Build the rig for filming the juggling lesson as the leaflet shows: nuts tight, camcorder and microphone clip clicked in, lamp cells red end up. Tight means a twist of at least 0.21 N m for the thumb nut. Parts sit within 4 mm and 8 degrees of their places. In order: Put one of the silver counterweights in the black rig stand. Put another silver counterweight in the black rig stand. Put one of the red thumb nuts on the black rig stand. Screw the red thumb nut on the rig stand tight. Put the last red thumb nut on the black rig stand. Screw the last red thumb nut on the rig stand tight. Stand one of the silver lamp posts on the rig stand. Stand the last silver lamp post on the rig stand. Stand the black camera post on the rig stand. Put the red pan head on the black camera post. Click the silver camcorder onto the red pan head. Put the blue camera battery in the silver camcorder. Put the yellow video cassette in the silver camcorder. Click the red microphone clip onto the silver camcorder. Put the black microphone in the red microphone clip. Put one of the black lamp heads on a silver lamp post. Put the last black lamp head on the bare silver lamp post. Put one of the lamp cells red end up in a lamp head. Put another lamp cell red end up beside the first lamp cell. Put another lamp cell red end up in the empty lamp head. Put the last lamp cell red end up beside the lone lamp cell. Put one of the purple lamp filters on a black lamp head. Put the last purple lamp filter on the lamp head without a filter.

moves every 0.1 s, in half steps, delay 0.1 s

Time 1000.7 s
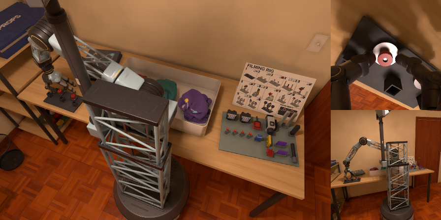C553 R311784512499600500598501520034t500470676i530607671m500527678r470607670e374635456

R500498500500434500500i500512491r500511492
R501496498500414500500i500507494r500507495
R500498500500404500500i500504497
R500500500500402500500r500501499
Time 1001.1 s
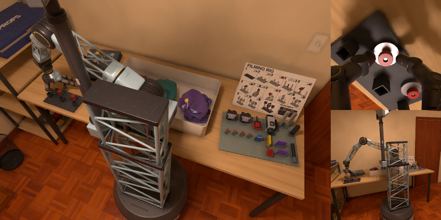C553 R311783512500600500581500558035t500470676i530623659m500528678r470624658e376634461

R500500500500402500500
R502500501500404500500r500502498
R503500499500404500500
R501500498498402499500
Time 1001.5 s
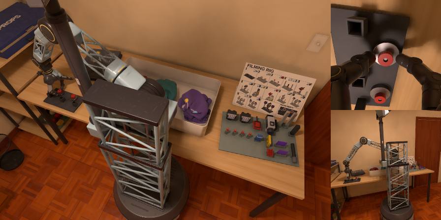C553 R310783513500600500524500597035t500470676i530625657m500528678r470623659e381633469

R500500500498402499500
R500500500500404500500r500503497e529508547
R501500498500404500500
R501498498498404499500
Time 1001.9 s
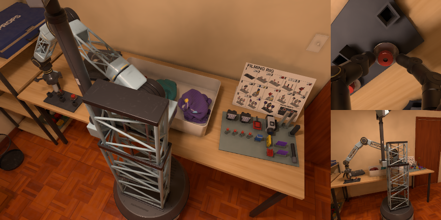C553 R310784512500600500455500590035t500470676i530625657m500528678r470623659e386634477

R500498500498402499500
R499500502499406502500
R502500501499424502500
R502500501500446500500
